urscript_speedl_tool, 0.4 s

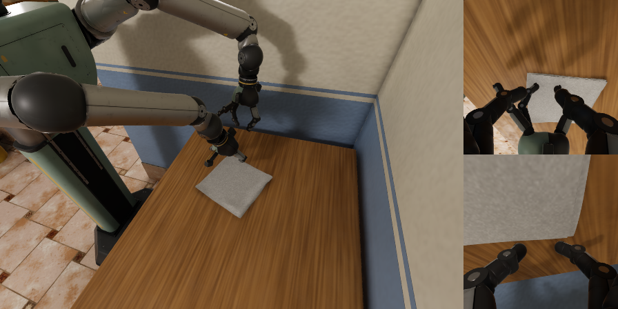R -20 603 574, 29 90 33, -77 1 64, 34, tips 0 -27 145, 23 103 129, 0 25 146, -23 103 129. L 13 509 643, -12 98 -15, 79 0 -62, 34, tips 0 27 145, 23 -103 129, 0 -25 146, -23 -103 129. Camera 641, -4 72 69, 100 6 0

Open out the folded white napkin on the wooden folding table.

speedl(in_tool([0.007, -0.001, 0.015, 0.01, 0.02, 0.00]), a=5) # right
rq_move(186) # right
set_thumb([0.000, 0.000, 0.000]) # right
set_index([0.000, 0.000, 0.000]) # right
set_middle([0.000, 0.000, 0.000]) # right
set_ring([0.000, 0.000, 0.000]) # right
speedl(in_tool([0.000, 0.000, 0.000, 0.00, 0.00, 0.00]), a=5) # left
rq_move(186) # left
set_thumb([0.000, 0.000, 0.000]) # left
set_index([0.000, 0.000, 0.000]) # left
set_middle([0.000, 0.000, 0.000]) # left
set_ring([0.000, 0.000, 0.000]) # left
